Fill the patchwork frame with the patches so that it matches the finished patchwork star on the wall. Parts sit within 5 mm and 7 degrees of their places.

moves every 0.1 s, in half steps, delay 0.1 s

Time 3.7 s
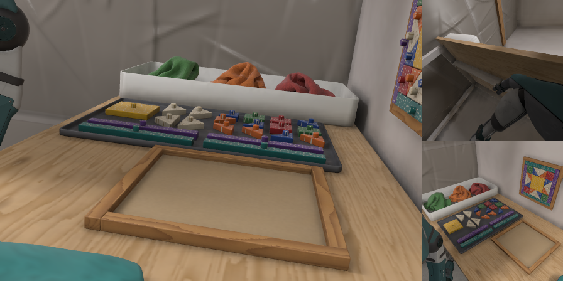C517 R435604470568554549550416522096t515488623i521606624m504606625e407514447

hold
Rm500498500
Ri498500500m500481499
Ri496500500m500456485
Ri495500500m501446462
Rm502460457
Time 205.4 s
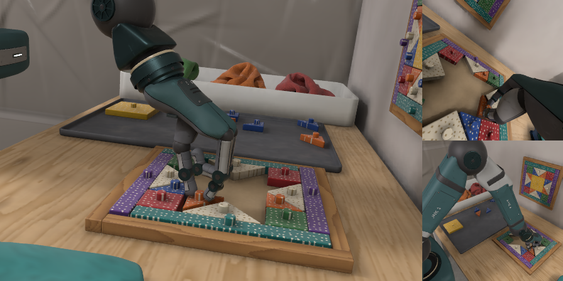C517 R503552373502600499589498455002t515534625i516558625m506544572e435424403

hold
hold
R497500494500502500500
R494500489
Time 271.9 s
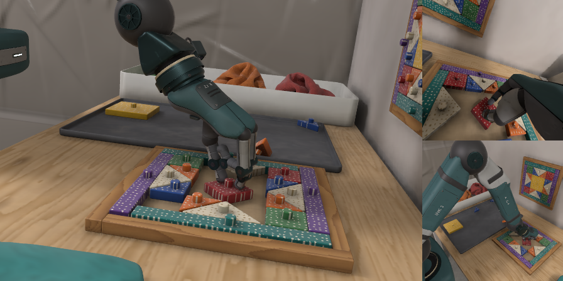C517 R513552385515597518578500437004t515532624i516560626m506543574e439425407

R501500499t500502499i500498499
R501494499t500505499i500498499m500500498
R501484499t500507499i500497499m500500497
R500470500m500500497
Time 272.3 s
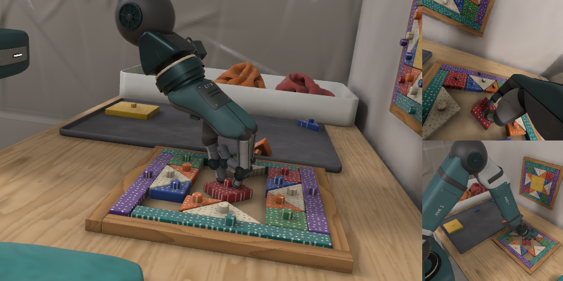C517 R513552385515597519578500437003t515532624i516557626m506544574e439425407

R499464501i501495498m500500497
R499474501m500500497
hold
R500498500
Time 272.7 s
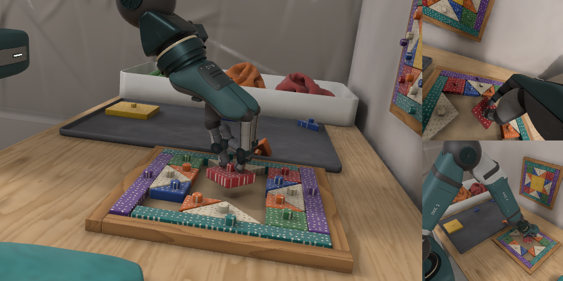C517 R513546385515597519578500437002t515533624i516557625m507544570e435422408

hold
hold
hold
R505484507493490502500
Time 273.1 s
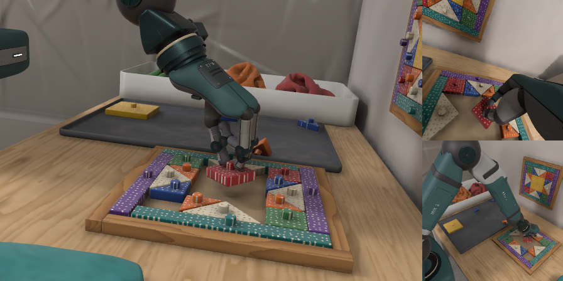C517 R513545385515597519578500437002t515533624i516557625m507544569e435422408

R509470517486478504500
R514472529474458508500
R518486540461440513500
R521496546455430514500
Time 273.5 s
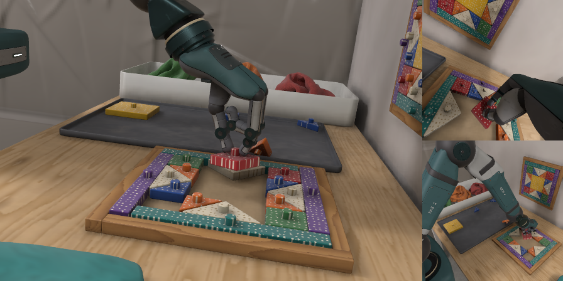C517 R514541388510599511587497450002t515533624i516557625m507544569e433420411

R520502550455428514500
R520512550458432511500
R518524546464442508500
R513540528478464504500
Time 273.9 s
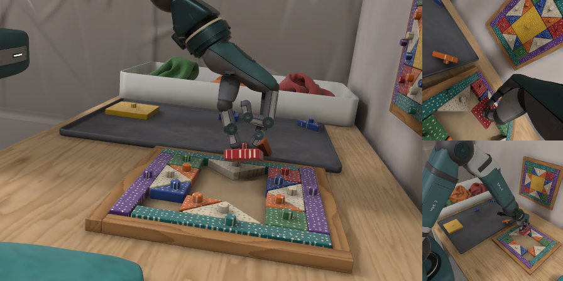C517 R518542397503597478600497504002t515533624i516557625m507544569e435420415

R505548510
R504538496500500500500
R505522488
R505514483500504500500t504504499i500497499
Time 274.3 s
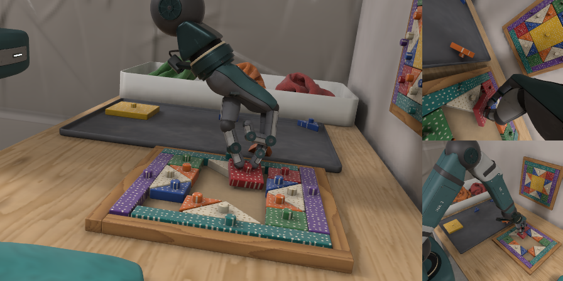C517 R520550398505596472599499515000t513534624i516556625m507544569e441425415

R505518480501504501500
R510518492501502501500
R512518508501498501500t501506499i500499500
R510518509
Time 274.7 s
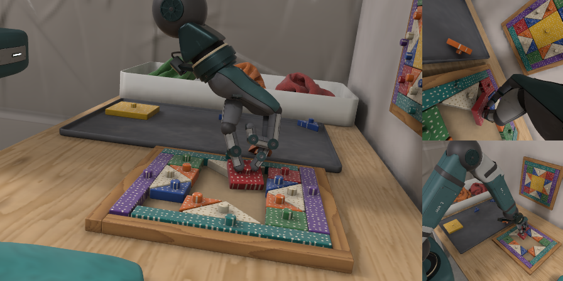C517 R520550396504596472599500514002t515531625i516554624m507544569e442426414

hold
hold
R507506504
R507496504
R507496504
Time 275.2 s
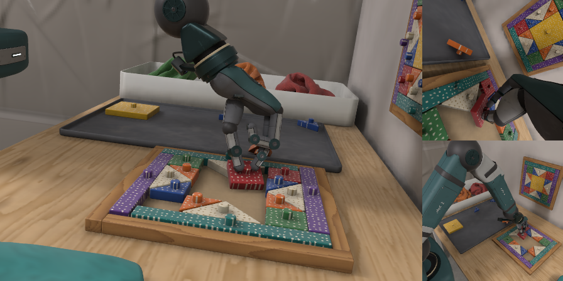C517 R521550397504596472599500514003t514529625i517553624m507544569e442426415

hold
Rt500504499i501496499
hold
R499498499
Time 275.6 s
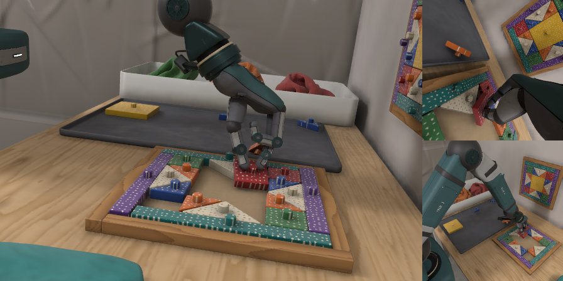C517 R522549397504596472599500514001t515533625i516556625m507544569e442426415

R491494489501504499500
R483490477506510500500
R475492464507516501500
R470498459508520500500
